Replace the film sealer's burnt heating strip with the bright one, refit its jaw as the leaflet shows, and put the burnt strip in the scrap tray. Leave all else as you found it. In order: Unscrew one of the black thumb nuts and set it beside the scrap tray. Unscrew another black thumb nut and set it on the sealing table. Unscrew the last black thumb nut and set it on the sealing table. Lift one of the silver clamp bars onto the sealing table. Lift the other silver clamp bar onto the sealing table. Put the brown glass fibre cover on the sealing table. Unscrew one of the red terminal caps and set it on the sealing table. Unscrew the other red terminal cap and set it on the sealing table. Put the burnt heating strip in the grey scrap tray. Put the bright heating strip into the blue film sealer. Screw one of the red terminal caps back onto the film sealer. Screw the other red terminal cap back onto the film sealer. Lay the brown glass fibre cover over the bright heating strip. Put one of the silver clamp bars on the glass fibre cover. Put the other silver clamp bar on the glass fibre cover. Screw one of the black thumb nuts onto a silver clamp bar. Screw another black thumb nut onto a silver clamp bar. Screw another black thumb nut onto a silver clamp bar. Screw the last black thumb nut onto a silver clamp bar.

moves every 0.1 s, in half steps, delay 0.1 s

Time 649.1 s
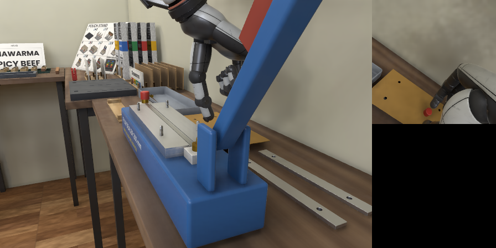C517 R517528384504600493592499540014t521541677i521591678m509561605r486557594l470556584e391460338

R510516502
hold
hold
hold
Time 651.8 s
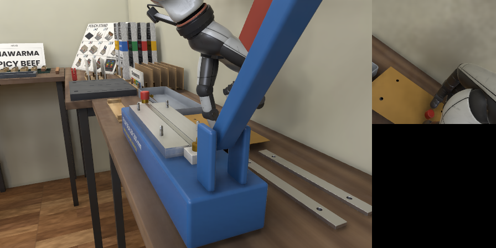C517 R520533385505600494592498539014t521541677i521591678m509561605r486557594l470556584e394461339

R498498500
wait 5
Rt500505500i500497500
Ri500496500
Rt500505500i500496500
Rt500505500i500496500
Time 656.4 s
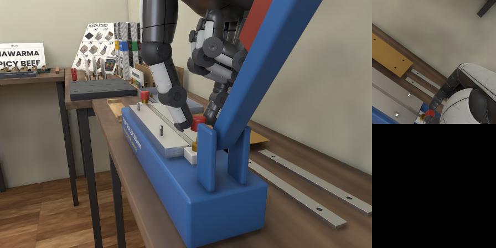C517 R503512328505600494592498539003t522550676i523585678m509563590r486561581l469559573e375458332

hold
R500502500m500499502r500499501l501500501
R500504500
R500506500
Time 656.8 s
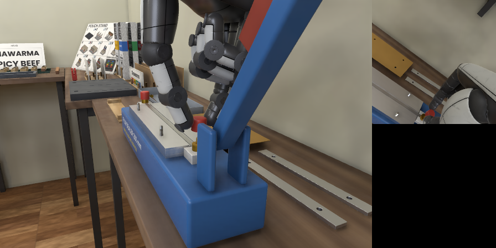C517 R503513328505600494592498539002t522550676i522585678m509563593r486560583l469558575e375458332

hold
hold
hold
R498500502
R497502504
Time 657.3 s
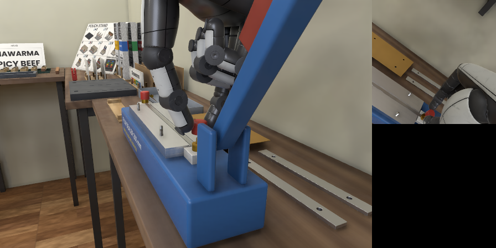C517 R503514328505600494592498539002t522550676i522585678m509562593r486559583l469558575e375458332

R497502504
R498502502
R496502499
R498502500
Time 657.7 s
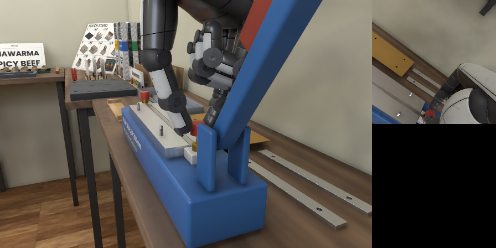C517 R502514329505600494592498539002t522550676i522585678m509562593r486559583l469558575e375458332

R498504500
R500504500
R500504498
R500502500
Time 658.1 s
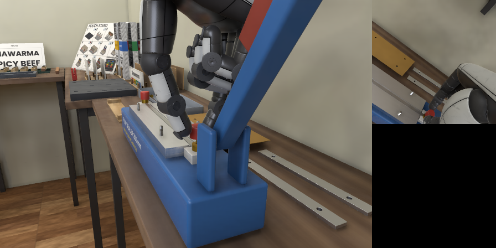C517 R502515329505600494592498539002t522550676i522585678m509562593r486559583l469558575e374458332

R498504500
hold
R498502500
R498502500
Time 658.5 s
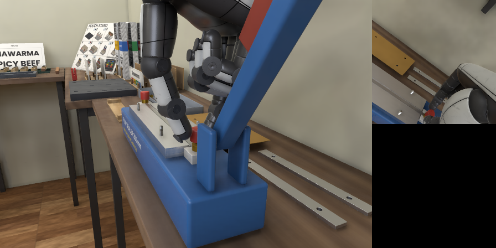C517 R502516328505600494592498539002t522550676i522585678m509562593r486559583l469558575e374458332

R498502500
R500502500
R500502500
R500504500
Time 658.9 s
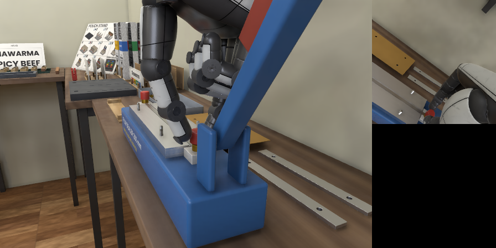C517 R502517328505600494592498539002t522550676i522585678m509562593r486559583l469558575e374458332

hold
hold
hold
hold
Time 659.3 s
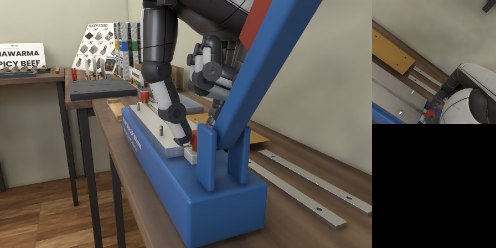C517 R502517328505600494592498539002t522550676i522585678m509562593r486559583l469558575e375458332

R500502500
hold
hold
Ri501493498
Rt501509498i502489497m500501499r499501499
